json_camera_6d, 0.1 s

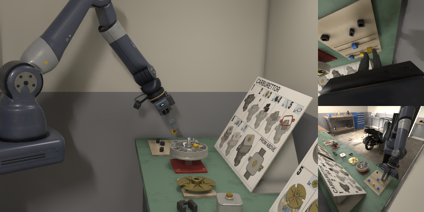R 59 75 1546, 50 84 22, -8 -20 98, 14. Camera 1276, 2 -98 -20
{"arm": {"position": [0.059, 0.075, 1.546], "rotation": [-0.864, 0.503, 0.030, -0.084, -0.201, 0.976], "gripper": 0.014}}

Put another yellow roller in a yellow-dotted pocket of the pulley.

{"arm": {"position": [0.059, 0.041, 1.516], "rotation": [-0.882, 0.459, 0.105, 0.012, -0.201, 0.980], "gripper": 0.008}}
